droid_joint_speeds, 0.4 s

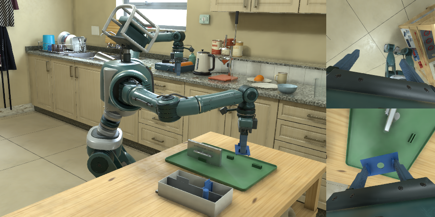R joints 88 65 -77 76 -94 101 24, 492 -470 114, 0 0 -100, 23 97 0, 69. L joints 2 121 24 117 129 -95 35, 316 333 270, 0 0 -100, 0 -100 0, 110. Torso joints 355. Base. Camera 90 -1708 599, 7 96 -26, 100 -6 3

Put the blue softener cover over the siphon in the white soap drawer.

[-0.04, 0.41, 0.04, 0.05, 0.01, -0.01, -1.02, 0.46, 0.00, 0.00, 0.00, 0.00, 0.00, 0.00, 0.00, 0.00, 0.000, 0.000, 0.000, 0.000]
